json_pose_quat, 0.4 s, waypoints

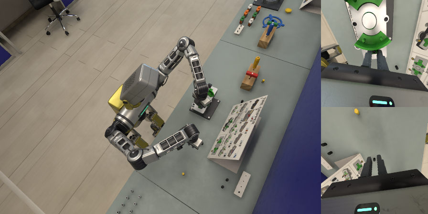R 463 -31 177, 0 0 -100, -100 9 0, 16. L 376 240 127, 0 0 -100, 94 -33 0, 16. Base. Camera 636 -338 1316, -36 32 -88, 82 55 -13
{"right": {"position": [0.463, -0.031, 0.177], "rotation": [0.001, -0.676, 0.737, 0.000], "gripper": 0.016}, "left": {"position": [0.376, 0.240, 0.127], "rotation": [0.001, -0.817, -0.577, 0.001], "gripper": 0.016}, "base": [0.000, 0.000, 0.000]}

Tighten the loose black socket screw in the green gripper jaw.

{"right": {"position": [0.463, -0.030, 0.177]}, "left": {"gripper": 0.000}}
